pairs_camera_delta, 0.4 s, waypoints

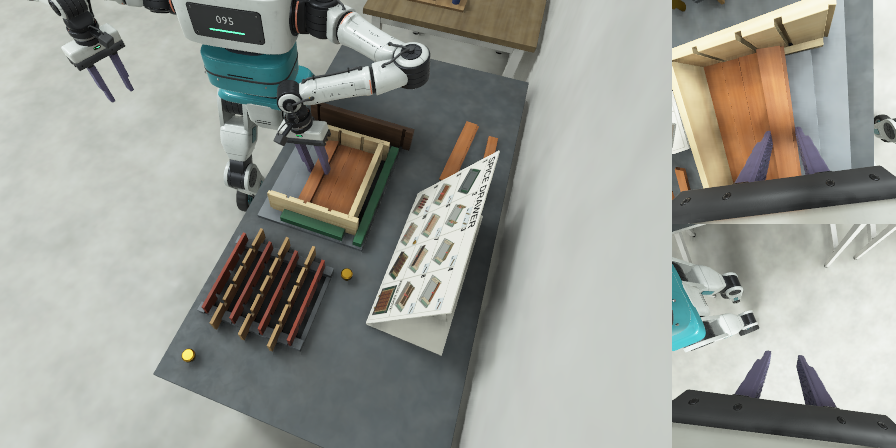R -597 -366 1167, 0 51 86, -68 63 -37, 47. L -50 -164 1233, 24 57 79, -90 -16 39, 41. Base. Camera 1021, 0 -51 -86

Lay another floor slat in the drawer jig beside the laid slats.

R: position x=+0 y=+0 z=+0 | L: position x=+0 y=+0 z=+0 grip=+15
